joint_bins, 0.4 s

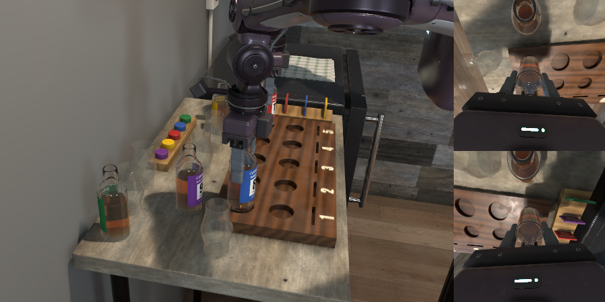R joints 108 45 -119 111 -71 6 141, 448 -203 967, 0 0 -100, 21 -98 0, 49. L joints 107 39 -117 110 -71 7 150, 448 165 968, 0 0 -100, -15 -99 0, 50. Torso joints 781. Base. Camera 351 894 1414, 15 -86 -49, -98 -19 4

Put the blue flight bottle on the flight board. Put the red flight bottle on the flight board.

122 127 126 126 132 123 128 91 122 127 126 125 132 123 127 93 128 128 128 128
